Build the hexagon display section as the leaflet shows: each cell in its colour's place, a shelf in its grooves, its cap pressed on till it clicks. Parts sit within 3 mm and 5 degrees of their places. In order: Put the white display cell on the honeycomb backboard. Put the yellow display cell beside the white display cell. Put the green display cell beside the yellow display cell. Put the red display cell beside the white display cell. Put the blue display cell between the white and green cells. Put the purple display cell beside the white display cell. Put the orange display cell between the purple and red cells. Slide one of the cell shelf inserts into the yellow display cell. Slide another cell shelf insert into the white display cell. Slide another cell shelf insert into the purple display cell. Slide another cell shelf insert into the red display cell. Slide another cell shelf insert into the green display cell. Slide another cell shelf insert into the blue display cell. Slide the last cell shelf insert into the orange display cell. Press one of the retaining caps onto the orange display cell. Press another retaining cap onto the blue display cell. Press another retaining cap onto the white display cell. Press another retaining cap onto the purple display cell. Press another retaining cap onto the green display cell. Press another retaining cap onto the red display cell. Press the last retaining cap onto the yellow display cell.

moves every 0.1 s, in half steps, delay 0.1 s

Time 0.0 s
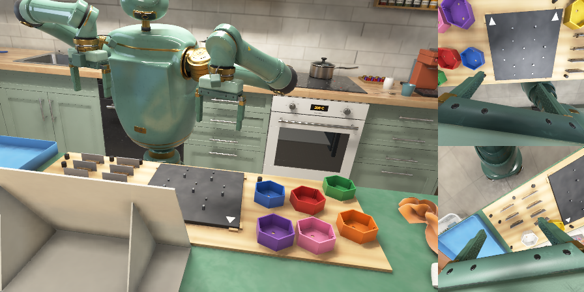C525 R406568482500600500591500460110e347514523 L506576452500600500408500540110e555551495

hold
B500502501
B499507504
R502500500 L502500500 B497514509
B496520513
B495526516
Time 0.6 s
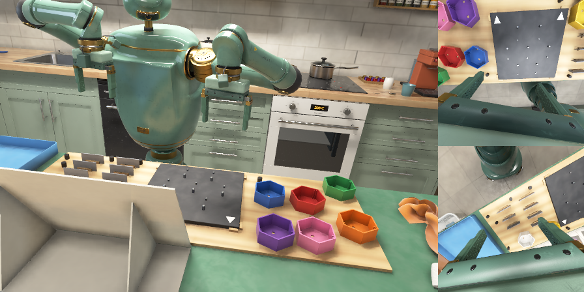C525 R412568480500600500592500461110e351514521 L512576453501600500408501538110e560551496

B494532520
B493537523
B493541525
B492544527
B491545528
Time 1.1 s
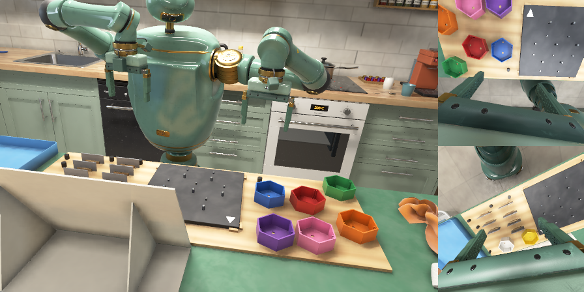C525 R440568474500600500595500469110e374514510 L542576455500600500405500531110e584551501

B491546529
B491546529
B492544527
B493541525
B493538523
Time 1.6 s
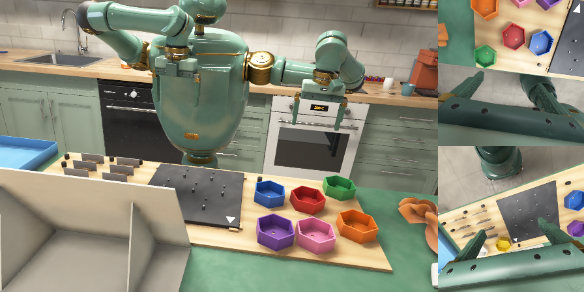C525 R476568469500600500598500480110e406514498 L580576461500600500402500520110e616551512

B494534521
B495528518
B496521514
B497515509
B499508504
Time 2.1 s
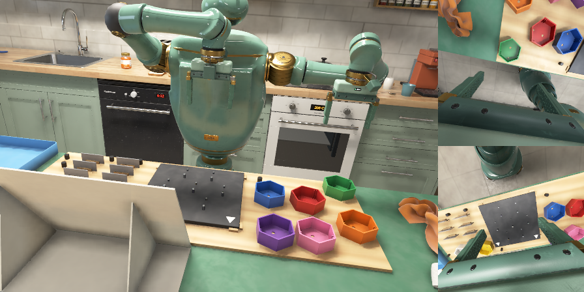C525 R499568469500600500599500486110e429514492 L603577468500600500401500514110e637551522

hold
hold
hold
hold
hold
